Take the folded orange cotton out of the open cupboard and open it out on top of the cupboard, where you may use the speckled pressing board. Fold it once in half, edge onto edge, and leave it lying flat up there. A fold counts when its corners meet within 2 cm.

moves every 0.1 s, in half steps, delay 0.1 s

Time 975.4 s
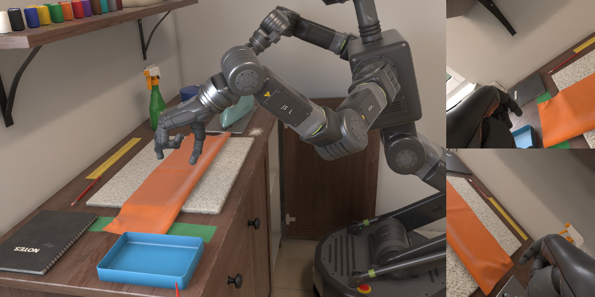C522 R503582580483599498402483489032t515515624i515579625m506543574r490541566l478539560e553544662 L471582447479598502597521491033t515486624i515420625m506456574r490460566l478461560e558586471

done
